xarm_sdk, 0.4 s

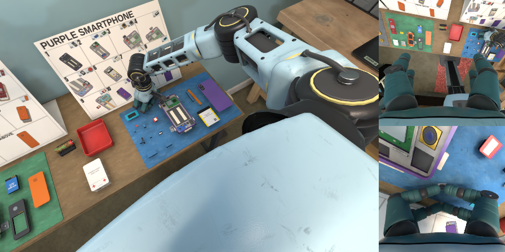R 529 -178 820, 10 4 -99, -36 93 0, 4, tips 19 -10 109, 19 10 109, -19 6 108, -19 -6 108. L 508 172 1317, 0 0 -100, 0 -100 0, 112, tips 19 66 131, 19 -66 131, -19 -66 131, -19 66 131. Base. Head -40 64. Camera 102 -43 1460, 33 -28 -90, -65 -76 0
right.set_servo_cartesian([528.6, -177.8, 820.3, 179.9, 6.0, -159.0])
right.set_gripper_position(30)
right.move_thumb(18.6, -9.8, 109.2)
right.move_index(18.6, 10.4, 109.2)
right.move_middle(-18.6, 6.2, 107.7)
right.move_ring(-18.6, -6.4, 108.0)
left.set_servo_cartesian([508.3, 172.4, 1316.8, -179.9, 0.1, 0.0])
left.set_gripper_position(850)
left.move_thumb(18.6, 66.1, 131.0)
left.move_index(18.6, -66.1, 131.0)
left.move_middle(-18.6, -66.1, 131.0)
left.move_ring(-18.6, 66.1, 131.0)
base.move(0.0, 0.0, 0.0)
head.move(-40.4, 63.9)

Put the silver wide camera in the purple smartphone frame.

right.set_servo_cartesian([524.1, -181.9, 838.6, 179.8, 5.9, -160.5])
right.set_gripper_position(0)
right.move_thumb(18.6, -5.0, 106.4)
right.move_index(18.6, 3.5, 105.3)
right.move_middle(-18.6, 2.8, 105.5)
right.move_ring(-18.6, -3.0, 105.8)
left.set_servo_cartesian([508.3, 172.3, 1316.8, -179.9, 0.1, 0.0])
base.move(0.2, -0.1, 0.0)
